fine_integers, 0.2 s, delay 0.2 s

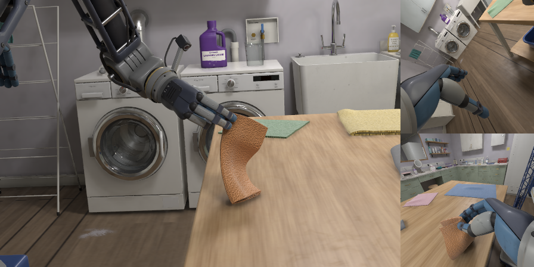R 591 -450 142, 14 -80 -59, -98 -17 0, 4, tips 12 31 103, 20 47 105, 5 47 104, -9 36 47. L 641 -41 215, 0 0 -100, -100 0 0, 81, tips 13 10 103, 18 -89 104, 3 -89 105, -11 -90 102. Camera -290 -481 318, 97 9 -22, 7 -100 -6
59149,-44964,14232,18175,-15239,9284,382,1246,3059,10344,1991,4694,10482,507,4709,10411,-863,3611,4685,64086,-4068,21544,22204,-22208,-32,8060,1260,1028,10332,1775,-8899,10427,336,-8948,10526,-1057,-9013,10209

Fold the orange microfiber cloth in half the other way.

59379,-45286,14915,18160,-15226,9305,0,1349,3953,10042,1926,4311,10296,488,4392,10278,-861,3615,4677,64087,-4063,21543,22207,-22213,-20,8060,1260,1028,10332,1775,-8899,10427,336,-8948,10526,-1057,-9013,10209
